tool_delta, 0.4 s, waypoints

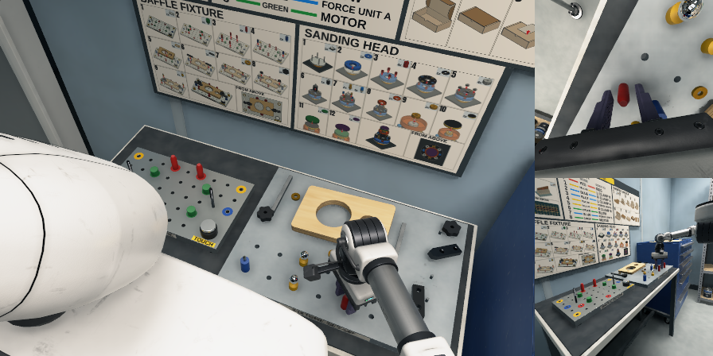R 160 835 418, 0 100 0, -38 0 93, 34. Base. Camera 887, 0 74 67, 100 0 0

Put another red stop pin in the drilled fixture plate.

R500500503500500500472
